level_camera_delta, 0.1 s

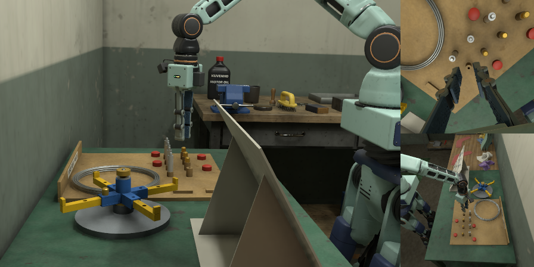R -38 266 1271, -1 100 0, 40 0 92, 26. Base. Camera 1249, 1 21 98, 100 -4 0

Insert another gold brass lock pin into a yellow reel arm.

R511512527500509499500 B500500500
